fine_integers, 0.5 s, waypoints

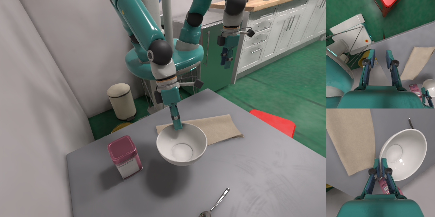R 626 -336 848, 36 -5 -93, 84 -42 35, 4. L 473 45 891, 0 0 -100, 92 -39 0, 29. Camera 935 -531 1229, -69 33 -64, 51 85 -10
62623,-33641,84792,24296,15333,4233,449,47309,4541,89073,26190,17323,-34,2898

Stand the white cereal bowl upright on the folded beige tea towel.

55882,-25984,82884,21701,19788,4661,0,47278,4551,89100,26181,17317,-22,2897
